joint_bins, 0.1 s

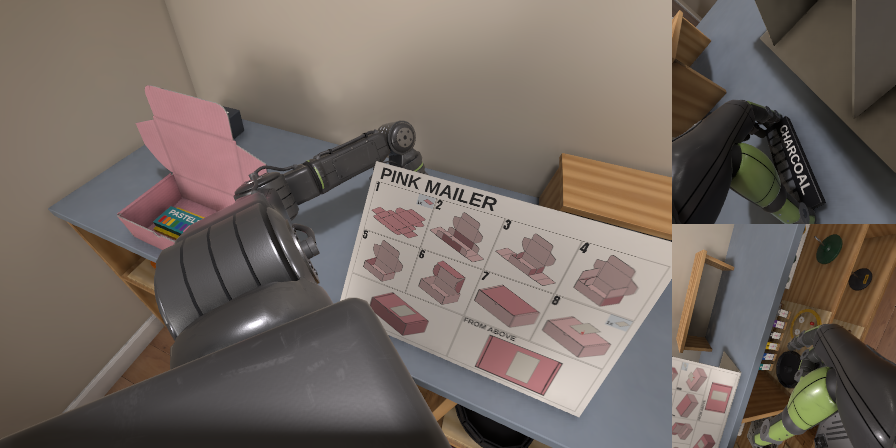R joints -40 44 37 116 113 -60 43, 316 -314 130, 11 99 -13, 83 -16 -53, 72, tips 15 -12 123, 15 106 123, 6 44 75, -10 41 66, -21 39 59. L joints 14 55 -2 79 88 -80 -67, 434 440 21, 0 0 -100, -54 84 0, 96, tips 16 16 121, 21 -109 123, 4 -108 124, -12 -102 122, -28 -101 104. Torso joints 351. Base. Head 66 48. Camera 52 73 578, 27 61 -74, 91 -41 0

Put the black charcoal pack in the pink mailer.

128 128 128 128 128 128 128 191 128 128 128 128 128 128 128 128 128 128 128 128 128 128 128 130 131 129 132 130 125 133 249 128 128 128 128 128 128 128 128 128 128 128 128 128 128 128 128 128 128 128 128 128
